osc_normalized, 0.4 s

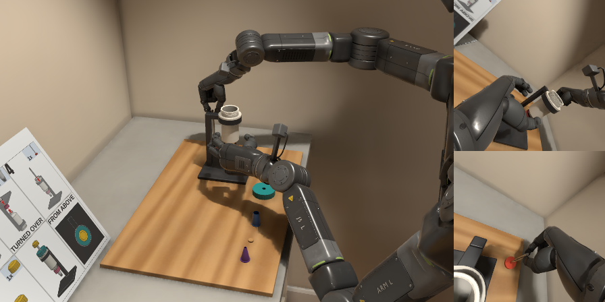R 677 -288 131, 0 0 -100, 100 -10 0, 0, tips 14 37 124, 16 55 125, 7 44 64, -10 41 58, -22 41 52. L 558 -146 143, 46 -88 -9, -89 -46 0, 58, tips 15 -11 124, 24 -83 125, 6 -83 125, -10 -40 66, -21 -39 60. Base. Camera 154 815 700, 35 -80 -49, -92 -40 -1

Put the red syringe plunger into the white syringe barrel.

[0.000, -0.003, 0.038, 0.000, 0.000, 0.000, 0.99, 0.005, 0.006, -0.002, 0.000, 0.000, 0.000, 0.000, 0.007, -0.003, 0.001, 0.005, -0.007, -0.002, 0.006, -0.005, 0.000, 0.000, 0.000, 0.000, 0.000, 0.000, -0.20, 0.000, 0.000, 0.000, 0.000, 0.000, 0.000, 0.000, 0.000, 0.000, 0.000, 0.000, 0.000, 0.000, 0.000, 0.000, 0.000, 0.000, 0.000]
